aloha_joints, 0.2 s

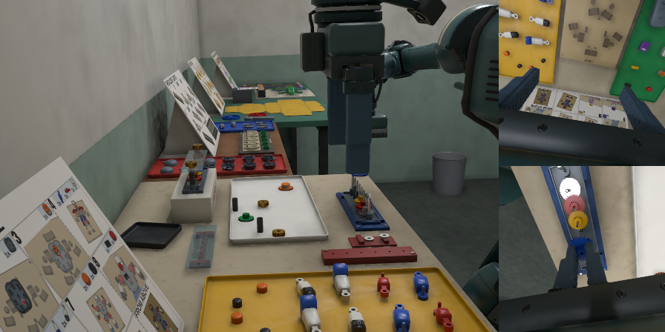R joints 62 76 -72 140 -102 89 -27, 288 -266 102, 0 0 -100, 100 1 0, 12. L joints -25 124 31 98 121 -87 24, 426 376 305, 0 0 -100, 0 100 0, 110. Torso joints 384. Base. Camera 514 903 429, 2 -97 -26, -100 -1 -4
[-0.439, 2.169, 0.541, 1.705, 2.104, -1.522, 0.411, 1.00, 1.079, 1.324, -1.261, 2.445, -1.772, 1.552, -0.473, 0.11, 0.384, 0.000, 0.000, 0.000]

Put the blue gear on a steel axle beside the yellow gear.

[-0.439, 2.169, 0.541, 1.705, 2.104, -1.522, 0.411, 1.00, 1.051, 1.320, -1.280, 2.437, -1.813, 1.527, -0.465, 0.00, 0.384, 0.000, 0.000, 0.000]
